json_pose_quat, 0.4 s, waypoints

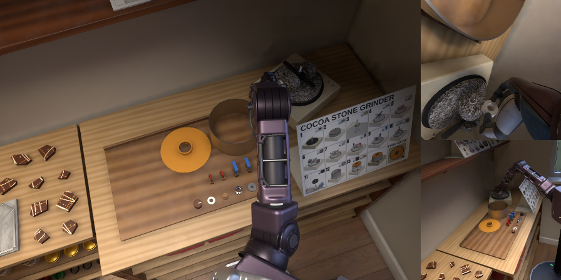R 264 -714 181, -53 -75 -39, 83 -36 -43, 13, tips 13 21 91, 15 56 92, 5 37 55, -8 35 48, -18 34 44. Base. Camera 77 32 1156, 28 -39 -88, -88 -47 -7
{"arm": {"position": [0.264, -0.714, 0.181], "rotation": [0.131, 0.627, 0.550, -0.536], "gripper": 0.013, "thumb": [0.013, 0.021, 0.091], "index": [0.015, 0.056, 0.092], "middle": [0.005, 0.037, 0.055], "ring": [-0.008, 0.035, 0.048], "little": [-0.018, 0.034, 0.044]}, "base": [0.000, 0.000, 0.000]}

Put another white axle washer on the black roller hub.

{"arm": {"position": [0.269, -0.739, 0.181], "rotation": [0.142, 0.581, 0.557, -0.577], "gripper": 0.000, "thumb": [0.014, 0.027, 0.088], "index": [0.016, 0.047, 0.088], "middle": [0.005, 0.038, 0.053], "ring": [-0.009, 0.036, 0.047], "little": [-0.018, 0.035, 0.043]}}
